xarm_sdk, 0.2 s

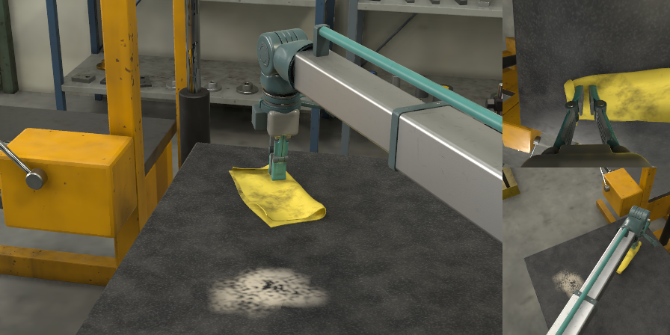R 893 565 898, 10 4 -99, -92 -38 -10, 9. Base. Camera -442 364 1547, 89 17 -43, 19 -98 1
arm.set_servo_cartesian([893.3, 565.4, 898.1, -174.1, 0.0, -67.8])
arm.set_gripper_position(80)
base.move(0.0, 0.0, 0.0)

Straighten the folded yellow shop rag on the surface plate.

arm.set_servo_cartesian([898.5, 567.4, 898.1, -174.1, 0.0, -67.8])
arm.set_gripper_position(212)
base.move(0.0, -0.1, 0.0)
